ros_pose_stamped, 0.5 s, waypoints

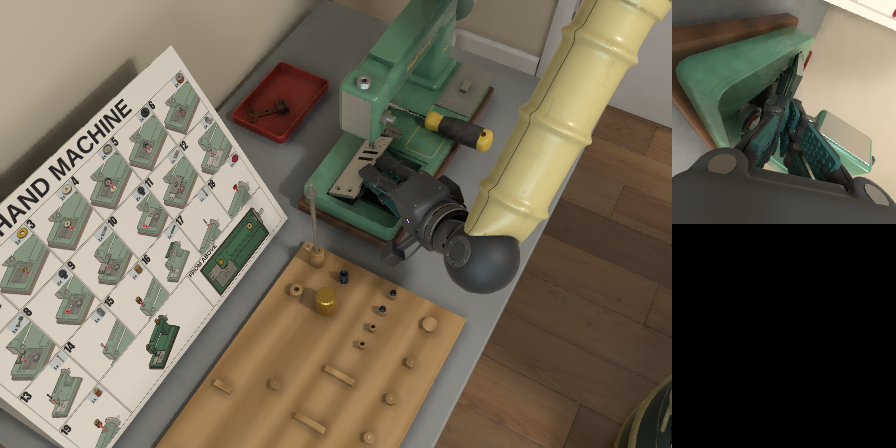R 856 -3 76, 68 -65 -34, 38 -8 92, 3. Base. Camera 727 605 840, 17 -54 -82, -96 -29 -1
pose: {position: {x: 0.8558, y: -0.0025, z: 0.0764}, orientation: {x: 0.714, y: 0.400, z: 0.172, w: 0.549}}
gripper: {position: 0.0025}
base: {forward: 0.0000, left: 0.0000, turn_left: 0.000}

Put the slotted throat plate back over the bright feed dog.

pose: {position: {x: 0.8558, y: -0.0025, z: 0.0704}, orientation: {x: 0.713, y: 0.399, z: 0.172, w: 0.550}}
gripper: {position: 0.0000}
base: {forward: 0.0000, left: 0.0001, turn_left: -0.001}
